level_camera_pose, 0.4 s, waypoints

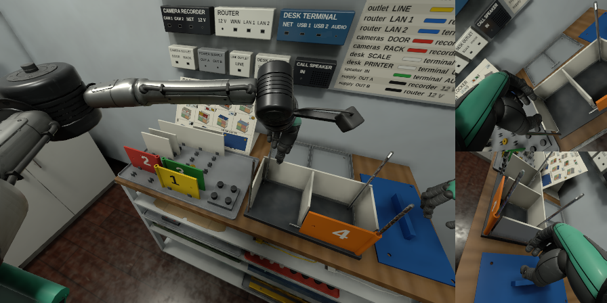R 500 421 226, 0 100 0, -70 0 71, 25, tips 15 27 124, 21 67 126, 4 67 125, -12 67 122, -27 70 109. L 129 308 333, 1 100 0, -48 1 -88, 25, tips 15 -27 124, 21 -67 125, 4 -67 125, -12 -68 122, -27 -69 109. Base. Head 15 40. Camera 613, -1 67 74, 100 1 0
R625605307500600500430500571025t500500500i500500500m500500500r500500500l500500500 L532577333501600500452501412025t500500500i500500500m500500500r500500500l500500500 B500500500 E500500

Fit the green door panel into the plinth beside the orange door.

R625605307500600500430500571024 L498580350501600500452501412025t500501500l500501500
